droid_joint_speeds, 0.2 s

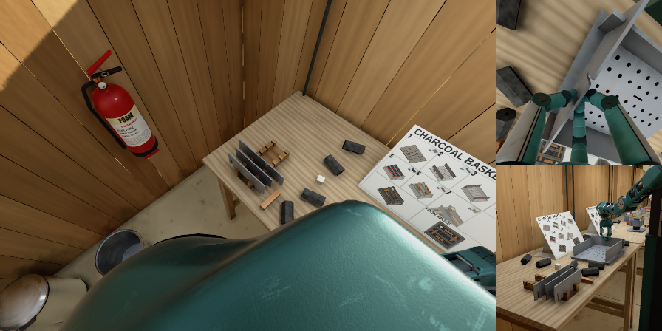R joints 124 48 41 -36 -69 -118, -292 -436 85, 0 4 -100, 100 1 0, 0, tips 0 -11 152, 5 3 153, -5 3 151. Torso joints 786. Base. Camera 79 -47 806, 38 -35 -86, -67 -74 0

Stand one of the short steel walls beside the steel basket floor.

[0.00, 0.02, -0.15, -0.03, 0.11, 0.08, 0.84, 0.000, 0.000, 0.000, 0.000, 0.000, 0.000, 0.000, 0.000, 0.000, 0.000, 0.000, 0.000, 0.00]
